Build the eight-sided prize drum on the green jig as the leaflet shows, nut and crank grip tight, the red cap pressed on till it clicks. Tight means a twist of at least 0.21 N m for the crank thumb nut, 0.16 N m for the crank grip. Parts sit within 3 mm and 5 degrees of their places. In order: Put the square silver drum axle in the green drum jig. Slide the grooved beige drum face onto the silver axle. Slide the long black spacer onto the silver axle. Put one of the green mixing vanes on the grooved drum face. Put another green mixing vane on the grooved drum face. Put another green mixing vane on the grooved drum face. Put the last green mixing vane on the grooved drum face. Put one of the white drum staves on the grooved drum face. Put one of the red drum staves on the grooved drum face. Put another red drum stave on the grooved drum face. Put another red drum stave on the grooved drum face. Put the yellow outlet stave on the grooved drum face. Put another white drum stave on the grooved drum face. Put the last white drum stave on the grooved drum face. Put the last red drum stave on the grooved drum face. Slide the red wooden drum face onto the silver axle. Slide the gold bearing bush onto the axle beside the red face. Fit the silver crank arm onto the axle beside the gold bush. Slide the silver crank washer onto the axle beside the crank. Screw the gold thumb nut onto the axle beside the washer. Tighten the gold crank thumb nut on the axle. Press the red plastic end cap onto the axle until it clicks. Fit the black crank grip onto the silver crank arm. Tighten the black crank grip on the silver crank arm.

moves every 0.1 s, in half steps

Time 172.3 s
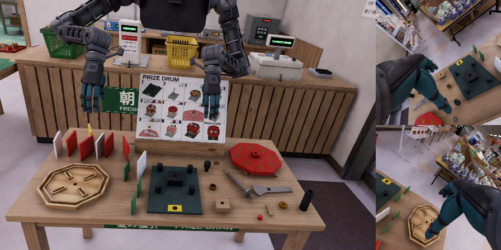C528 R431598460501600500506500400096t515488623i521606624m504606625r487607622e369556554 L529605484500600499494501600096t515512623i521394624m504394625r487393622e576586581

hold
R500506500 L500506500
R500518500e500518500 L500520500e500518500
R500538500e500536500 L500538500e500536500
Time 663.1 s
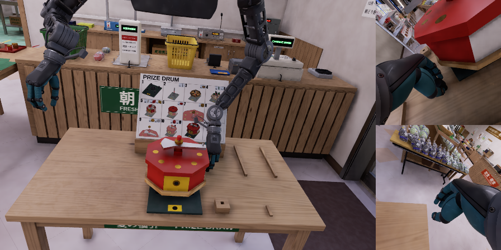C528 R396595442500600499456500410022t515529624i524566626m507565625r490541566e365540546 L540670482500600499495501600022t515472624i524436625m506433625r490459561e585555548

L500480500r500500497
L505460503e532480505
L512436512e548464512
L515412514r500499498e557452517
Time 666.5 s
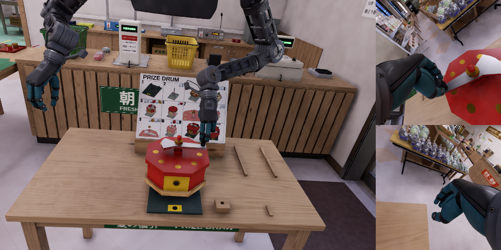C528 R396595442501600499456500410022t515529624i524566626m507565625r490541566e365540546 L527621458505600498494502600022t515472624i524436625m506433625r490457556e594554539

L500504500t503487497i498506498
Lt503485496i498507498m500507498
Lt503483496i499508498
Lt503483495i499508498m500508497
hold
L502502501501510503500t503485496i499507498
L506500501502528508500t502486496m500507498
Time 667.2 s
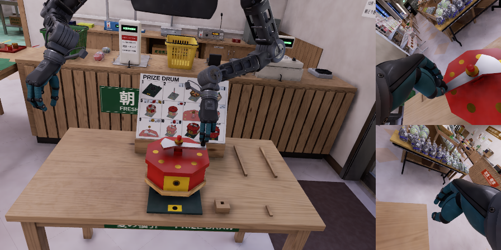C528 R396595442500600499456500410022t515529624i524566626m507565625r490541566e365540546 L527621458504600498499502600022t516472624i524437625m506434625r490457556e595553538

L508500502504556509500t502487497i499506498m500506498
L505500503504586505500
L503500502502604501500t500488497
L503502502502604501500t499488497
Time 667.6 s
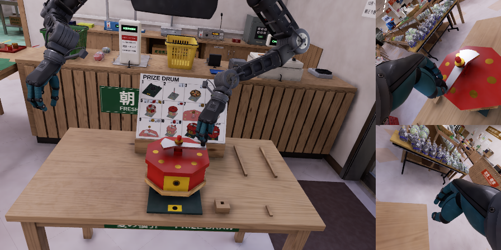C528 R396596442501600499456500410022t515529624i524566626m507565625r490541566e365540546 L527621458501600499555500583022t517472624i524436625m506434625r490457556e612541524

L503502502502594501500t499489497m500505498
L504500500502580501500
L503500499502570501500
L503500499502562501500
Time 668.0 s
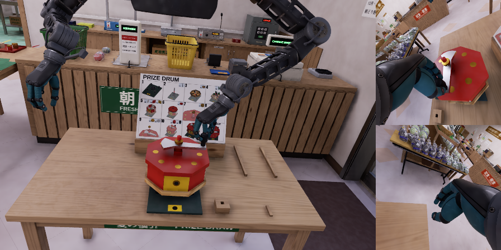C528 R396595442500600499456500410022t515529624i524566626m507565625r490541566e365540546 L528621458501600500590499543022t517472624i524436625m506434625r490457556e619529505

L504500498500556500500
L503500499500554500500
L503500499500556500500t498489497i499506499
L501500498502560501500
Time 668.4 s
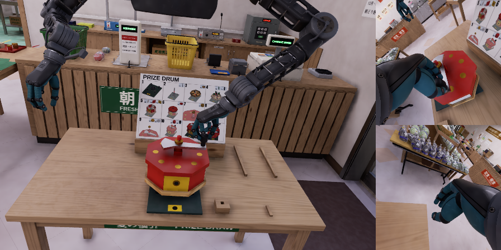C528 R396595442500600499456500410022t515529624i524566626m507565625r490541566e365540546 L528621458501600499600499506022t517472624i524436626m506433625r490457556e618524494

L501500498502570501500t497489497
L501500498500584500500
L499502497500596500500
L499502497500608500500i499506498
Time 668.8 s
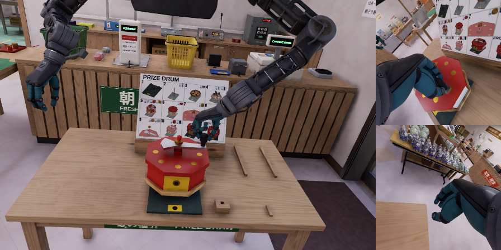C528 R396596442500600499456500410022t515529624i524566626m507565625r490541566e365540546 L528621458501600499586499449022t516472624i524436626m506433625r490457556e613527485

L497500498500616500500
L497500498500618500500e428522425
L497500498501618498500
L496500500501620498500
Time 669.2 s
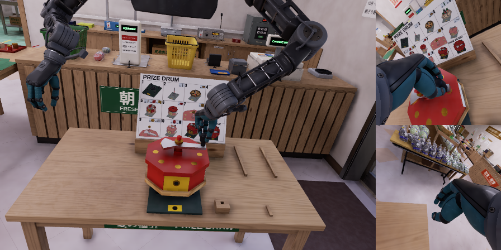C528 R396596442500600499456500410022t515529624i524566626m507565625r490541566e365540546 L529621458500600499522499402022t515472624i524436625m506433625r490457556e600531472

L495500501501620498500
L495500501500620500500e428502444
L496500502500618500500
L496500502501618498500
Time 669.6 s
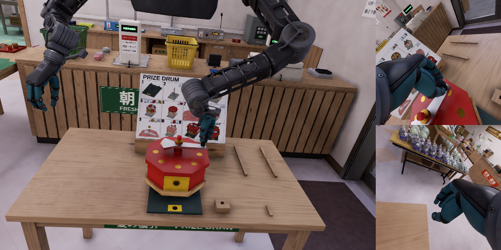C528 R396595442500600499456500410022t515529624i524566626m507565625r490541566e365540546 L528621457500600499444499417022t516472624i524436625m506434625r490457556e587532461

L495500504501618498500
L495502504501618498500e453484465
L497500505500606500500
L497500505500582500500
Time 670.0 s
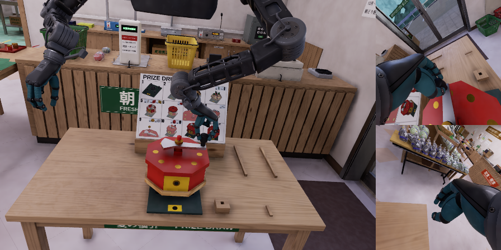C528 R396595442500600499456500410022t515529624i524566626m507565625r490541566e365540546 L528621457500600499402500478022t516472624i524436625m506434625r490457556e578529454

L499500506501552498500
L499500506501524498500
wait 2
Lt499494498i499503499m500503499
Lt500499500i500501500m500501500
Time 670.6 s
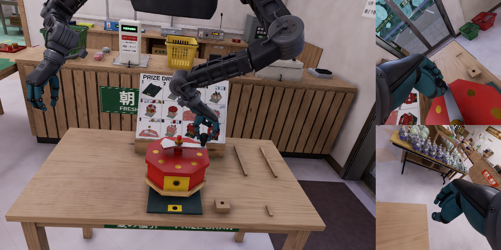C528 R396595442500600499456500410022t515529624i524566626m507565625r490541566e365540546 L528621457500600499400500494023t516473624i524436625m506433625r490457556e576528453

Lt500502500i500498500m500498500
Lt500504500i500496500m500496500
Lt499506500i500492500m500494500r500501502
Li499492500m500496500r500501505
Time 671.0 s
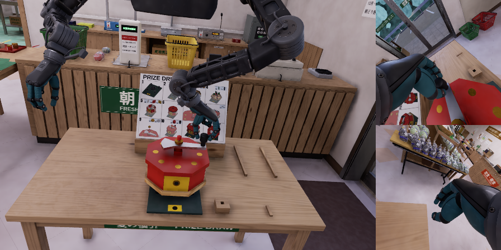C528 R396595442500600499456500410022t515529624i524566626m507565625r490541566e365540546 L528621458500600499400500494034t516478624i524430625m507428625r490458557e576528453

Lt499502500i500496500r500502508
Lr500502506
L500500500500492500500i500501500r500501505
L500498500500474500500
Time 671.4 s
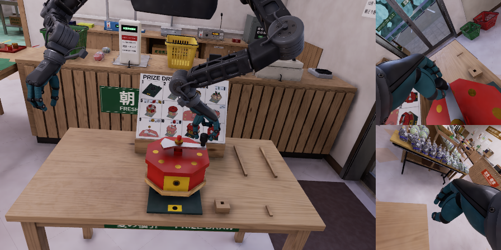C528 R396595442500600499456500410022t515529624i524566626m507565625r490541566e365540546 L528621458500600499400500490036t515479624i524427625m507428625r490460564e576528453

L500498500500446500500r500500502
L501500498500414500500
L501500498500392500500
L501500498500384500500
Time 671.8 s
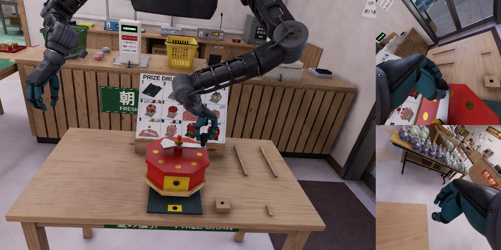C528 R396595442501600499456500410022t515529624i524566626m507565625r490541566e365540546 L528621458501600499425500434036t515479624i524428625m506428625r490460566e581531457

L501500498500382500500e550506534
L502500501500382500500
L501500498500382500500
L502502501499382502500
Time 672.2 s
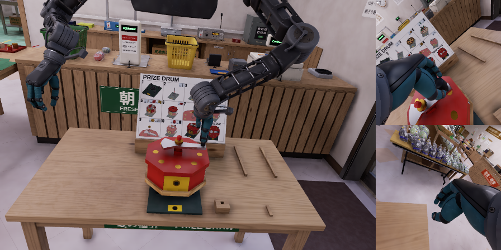C528 R396595442501600499456500410022t515529624i524566626m507565625r490541566e365540546 L528621458501600500498500400036t515479624i524428625m506428625r490460566e592533465

L503500499499382502500
L502500501499382502500e575482562
L502500501499382502500
L500500500499382502500
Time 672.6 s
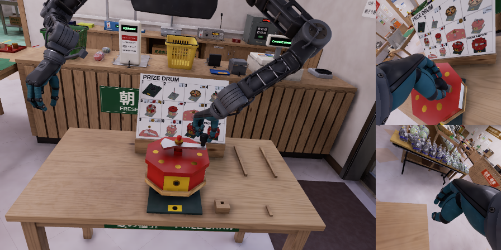C528 R396595442501600499456500410022t515529624i524566626m507565625r490541566e365540546 L528621458501600500565499424036t515479624i524428625m506428625r490460566e606530478

L501500503499386502500
L499500502499396502500
L499498502499410502500
L499498502499424502500
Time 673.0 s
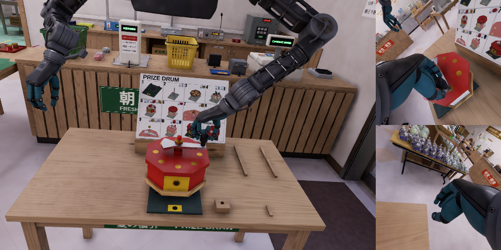C528 R396595442501600499456500410022t515529624i524566626m507565625r490541566e365540546 L528621458501600501600499494036t515479624i524428625m506428625r490460566e616525490

L498500503497436501500
L498500503497444501500
L496500502499448502500
L498500503500448500500
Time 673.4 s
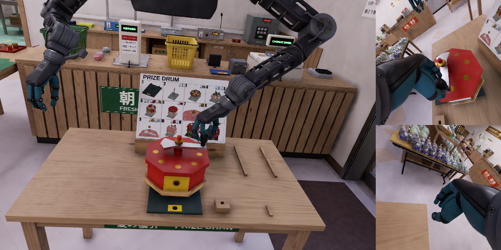C528 R396595442501600499456500410022t515529624i524566626m507565625r490541566e365540546 L528621458501600500596500529036t515479624i524428625m506428625r490460566e619525498

L499500502500446500500
L499500502500440500500
L498500499500430500500
L497500501498414499500
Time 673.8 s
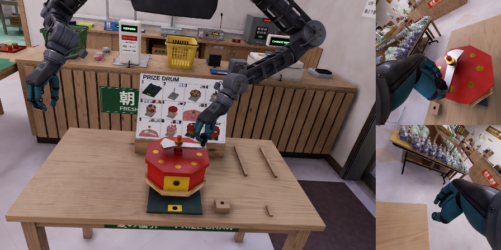C528 R396595442501600499456500410022t515529624i524566626m507565625r490541566e365540546 L528621458500600500571500571036t515479624i524428625m506428625r490460566e618531510

L497500501498400499500e451572603
L500500500498388499500
L499500497498382499500
L498500499498380499500e373592597
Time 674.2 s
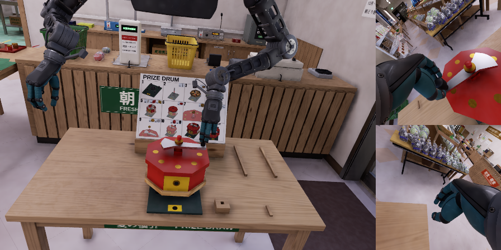C528 R396596442501600499456500410022t515529624i524566626m507565625r490541566e365540546 L528621458499600500501500600036t515479624i524428625m506428625r490460566e604547532

L497500501499380497500t500495500i500505500m500504501
L498500499499382497500e345574555
L495500501501394498500t500495500i500505500m500504500
L495500501501420498500t500496500i500505500m500506500
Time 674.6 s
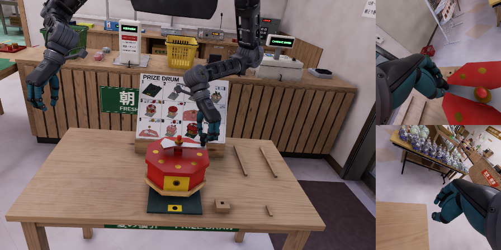C528 R396595442500600499456500410022t515529624i524566626m507565625r490541566e365540546 L528621458500600499430501572027t515474624i524433626m506432625r490460566e575561544

L496500500501448498500t500501500i500505500m500506500
Li500501500m500505500
Lt501497499i499502499m500501499
L496500502500500500500t501491498i499504498m500503498r500500499
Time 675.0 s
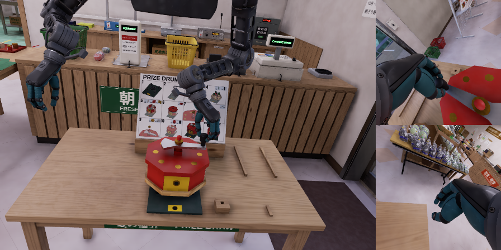C528 R396595442501600499456500410022t515529624i524566626m507565625r490541566e365540546 L528621458501600499420501560025t515474624i524434626m507435626r490460566e566564545

Lt501490498i499505499m500504498r500500497
L497500501
L498500499500502500500t501491498i499507498m499506498r500500497
L498500499500518500500i499507498r500500497e529494494
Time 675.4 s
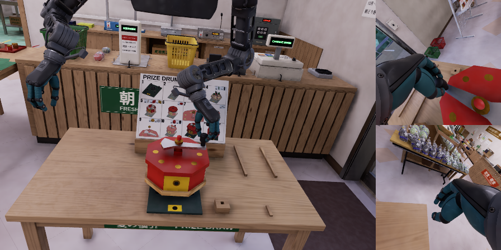C528 R396595442501600499456500410022t515529624i524566626m507565625r490541566e365540546 L528621458501600499421501561023t514473624i524434625m506435625r490460562e566564545

L500500500500538500500
L500500500502572501500r500500497
L500500500502598501500e634454474
L499500502500614500500t501490498r500499497
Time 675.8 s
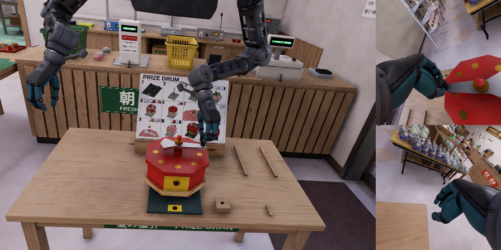C528 R396596442501600499456500410022t515529624i524566626m507565625r490541566e365540546 L528621458501600499463501593023t515473624i524434625m506436625r490460559e583559542

L499500502499618502500i499507498
L499500502501620503500t500489497r500499498e634410410
L499500502501618503500r500499499
L499500502502610501500
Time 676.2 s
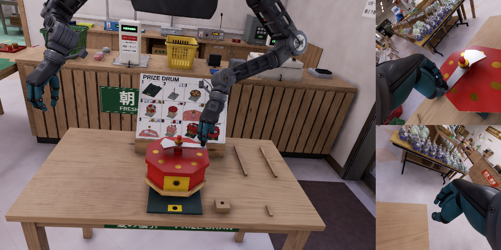C528 R396595442501600499456500410022t515529624i524566626m507565625r490541566e365540546 L528621458501600499535501594022t514472624i524434625m506435625r490458557e610542526

L499500502502602501500t501490498r500499499
L499500502502588501500
L501500503501576503500
L502500501502566501500
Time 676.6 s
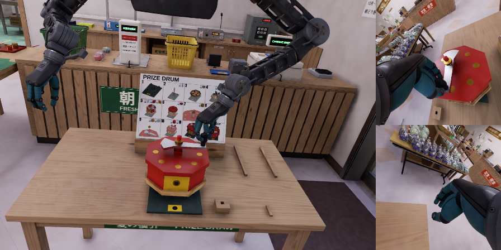C528 R396595442500600499456500410022t515529624i524566626m507565625r490541566e365540546 L528621458501600499587500549023t514472624i524435625m506435625r490458556e619529506

L502500501502560501500
L500500500502554501500
L502500501502552501500
L500500500502554501500
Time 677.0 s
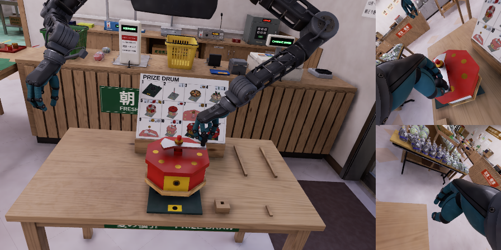C528 R396595442500600499456500410022t515529624i524566626m507565625r490541566e365540546 L528621458500600499599500514022t514472624i524434625m506435625r490458556e619523494

L500500500501560498500
L500500500501572498500
L500500500500584500500
L500500500502598501500
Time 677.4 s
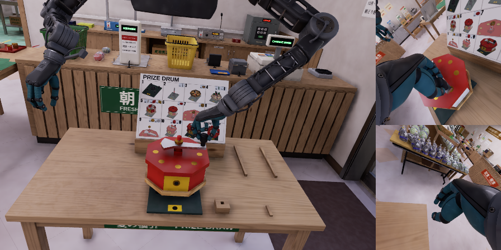C528 R396595442500600499456500410022t515529624i524566626m507565625r490541566e365540546 L528621458500600499593499463022t515472624i524434625m506435625r490458556e614524485

L500500500500610500500
L500500500501618498500
L500500500501620498500e427520427
L500500500501620498500
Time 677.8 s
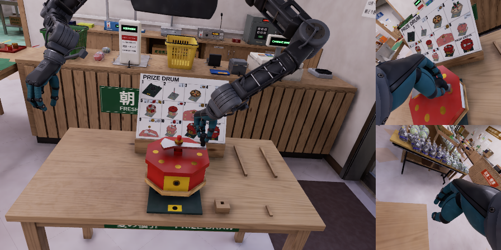C528 R396595442500600499456500410022t515529624i524566626m507565625r490541566e365540546 L528621458500600499536499407023t514472624i524434625m506435625r490458556e602529473

L500500500500618500500
L500500500500618500500e427504443
L500500500499618497500
L500500500499618497500
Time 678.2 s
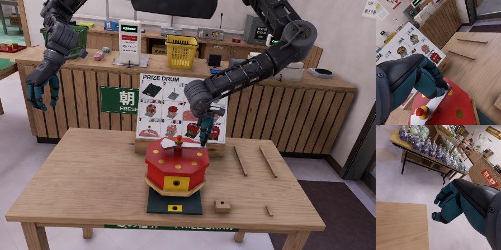C528 R396595442500600499456500410022t515529624i524566626m507565625r490541566e365540546 L528621458500600499455499411022t514472624i524434625m506435625r490458556e588531461

L500500500500618500500
L500500500500618500500t500489497m501505498r500499500e450486463
L500500500500616500500
L500500500498594499500
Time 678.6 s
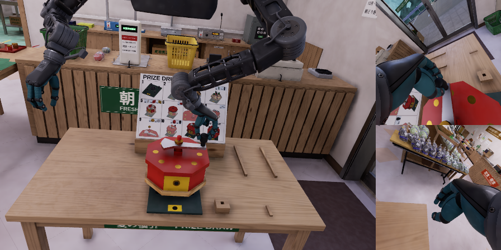C528 R396595442500600499456500410022t515529624i524566626m507565625r490541566e365540546 L528621458500600499404500472023t514473624i524435625m506435625r490457556e578528454

L500500500500568500500
L500500500500538500500
hold
hold
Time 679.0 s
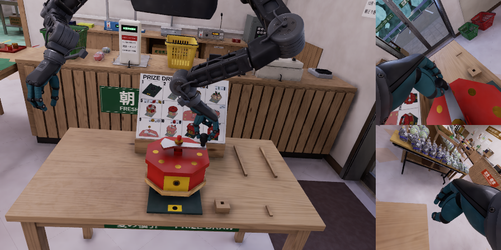C528 R396595442500600499456500410022t515529624i524566626m507565625r490541566e365540546 L528621458500600499400500495023t514473624i524435625m507435625r490457556e575526451

Lt501491498i499506499m500504499
Lt500496499i500502499m500502499
Lt500501500i500499500m500499500
Lt500503500i500497500m500497500
Lt500505500i500495500m500495500
Lt501506500i500494500m500493500r500502504
Lt501503500i500496500m500495500r500503506
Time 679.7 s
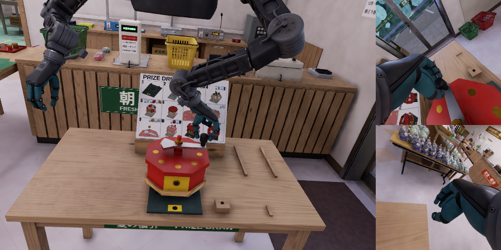C528 R396595442500600499456500410022t515529624i524566626m507565625r490541566e365540546 L528621458500600499400500494033t514478624i524430625m507430625r490457557e575526451

Lt501501500m500498500r500503507
Lr500501506
L499500502500484500500
L499500502500464500500
